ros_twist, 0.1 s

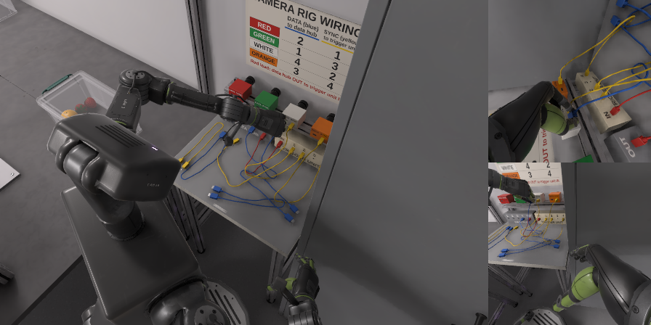R 312 -145 135, -14 61 -78, 98 22 0, 96, tips 15 -12 123, 21 106 124, 4 106 125, -13 107 122, -28 104 102. L 583 259 177, 68 29 -67, -39 92 0, 5, tips 16 -29 125, 16 -52 126, 6 -45 63, -10 -43 56, -22 -42 51. Base. Camera 61 -356 1085, 30 50 -81, 85 -53 -1

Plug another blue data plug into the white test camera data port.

right_twist: {linear: {x: 0.000, y: 0.000, z: 0.000}, angular: {x: 0.00, y: 0.00, z: 0.00}}
right_gripper: {position: 0.096}
right_thumb: {thumb_x: 0.000, thumb_y: 0.000, thumb_z: 0.000}
right_index: {index_x: 0.000, index_y: 0.000, index_z: 0.000}
right_middle: {middle_x: 0.000, middle_y: 0.000, middle_z: 0.000}
right_ring: {ring_x: 0.000, ring_y: 0.000, ring_z: 0.000}
right_little: {little_x: 0.000, little_y: 0.000, little_z: 0.000}
left_twist: {linear: {x: 0.000, y: 0.000, z: 0.000}, angular: {x: 0.00, y: 0.00, z: 0.00}}
left_gripper: {position: 0.000}
left_thumb: {thumb_x: 0.000, thumb_y: 0.000, thumb_z: 0.000}
left_index: {index_x: 0.000, index_y: 0.000, index_z: 0.000}
left_middle: {middle_x: 0.000, middle_y: 0.000, middle_z: 0.000}
left_ring: {ring_x: 0.000, ring_y: 0.000, ring_z: 0.000}
left_little: {little_x: 0.000, little_y: 0.000, little_z: 0.000}
cmd_vel: {linear: {x: 0.000, y: 0.000}, angular: {z: 0.00}}
